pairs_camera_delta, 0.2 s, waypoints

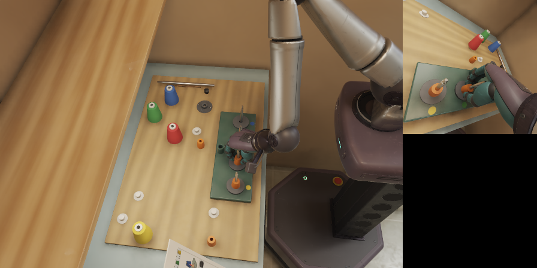R 116 77 1022, 5 55 83, -79 -49 37, 17, tips 14 31 124, 23 63 125, 6 63 125, -10 43 56, -22 41 51. Base. Camera 1758, -5 -55 -83

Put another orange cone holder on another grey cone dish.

position x=+0 y=+0 z=+0 grip=-15 thumb thumb_x=+0 thumb_y=+6 thumb_z=-2 index index_x=-1 index_y=-3 index_z=-1 middle middle_x=+0 middle_y=-3 middle_z=-1 ring ring_x=+0 ring_y=+0 ring_z=+0 little little_x=+0 little_y=+0 little_z=+0 | base forward=+0 left=+0 turn_left=+0.0
